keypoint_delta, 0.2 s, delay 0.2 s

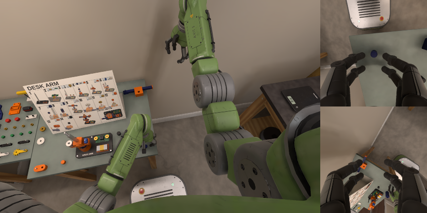R 79 522 580, -11 99 12, 67 16 -72, 49, tips 19 -33 146, 18 32 147, -18 33 147, -18 -34 147. L -79 830 245, 0 100 0, -100 0 -7, 40, tips 18 28 147, 18 -28 147, -18 -28 147, -18 28 146. Base. Camera 858, 0 87 49, 100 0 0

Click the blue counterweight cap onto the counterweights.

R500500500497499503503501497i500501500m500500499r500500500 L500514500505499500496499500t500500500i500500500m500500500r500500500 B500500500
